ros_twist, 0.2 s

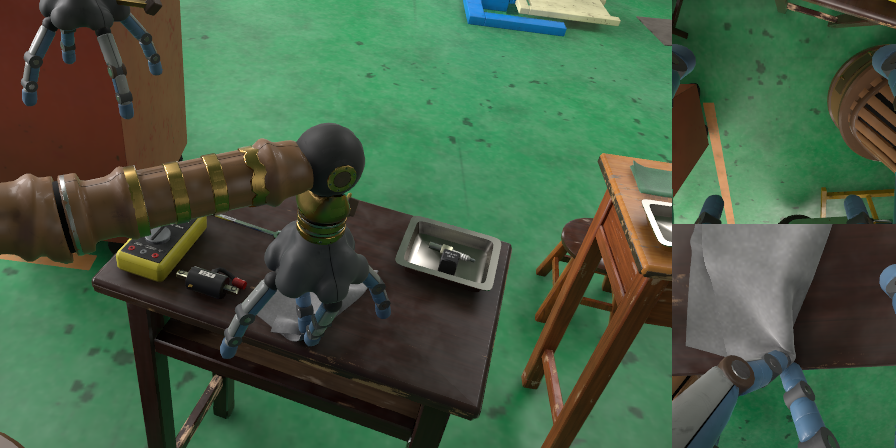R 626 -334 779, 0 0 -100, -30 -95 0, 0, tips 0 -9 181, 115 0 177, 1 9 183, -115 0 177. L 588 216 921, 0 0 -100, 0 -100 0, 195, tips 0 110 179, 110 0 179, 0 -110 179, -110 0 179. Camera 212 -771 1460, 55 55 -63, 76 -65 10

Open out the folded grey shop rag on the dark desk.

right_twist: {linear: {x: 0.000, y: 0.000, z: 0.000}, angular: {x: 0.00, y: 0.00, z: 0.00}}
right_gripper: {position: 0.000}
right_thumb: {thumb_x: 0.000, thumb_y: -0.061, thumb_z: 0.025}
right_index: {index_x: 0.071, index_y: 0.000, index_z: -0.033}
right_middle: {middle_x: -0.003, middle_y: 0.083, middle_z: 0.039}
right_ring: {ring_x: -0.067, ring_y: 0.000, ring_z: -0.034}
left_twist: {linear: {x: 0.000, y: 0.000, z: 0.000}, angular: {x: 0.00, y: 0.00, z: 0.00}}
left_gripper: {position: 0.195}
left_thumb: {thumb_x: 0.000, thumb_y: 0.000, thumb_z: 0.000}
left_index: {index_x: 0.000, index_y: 0.000, index_z: 0.000}
left_middle: {middle_x: 0.000, middle_y: 0.000, middle_z: 0.000}
left_ring: {ring_x: 0.000, ring_y: 0.000, ring_z: 0.000}
